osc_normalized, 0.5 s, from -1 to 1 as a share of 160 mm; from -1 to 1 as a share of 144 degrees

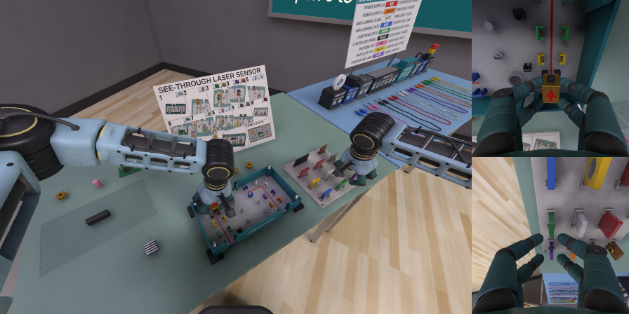R 499 -374 71, 17 -29 -94, 87 50 0, 20, tips 19 -18 131, 19 18 131, -19 18 131, -19 -18 131. L 408 68 46, 8 15 -99, -50 86 9, 19, tips 18 19 129, 19 -17 129, -19 -17 130, -19 18 130. Base. Head 0 47. Camera 132 -1 549, 68 0 -73, 0 -100 0

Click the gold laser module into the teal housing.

[0.000, 0.000, 0.000, 0.000, 0.000, 0.000, 0.65, 0.000, 0.000, 0.000, 0.000, 0.000, 0.000, 0.000, 0.000, 0.000, 0.000, 0.000, 0.000, -0.019, 0.015, -0.032, -0.016, -0.038, 0.000, 0.92, 0.000, 0.000, 0.000, 0.000, 0.000, 0.000, 0.000, 0.000, 0.000, 0.000, 0.000, 0.000, 0.000, 0.000, 0.000, 0.000, 0.000]
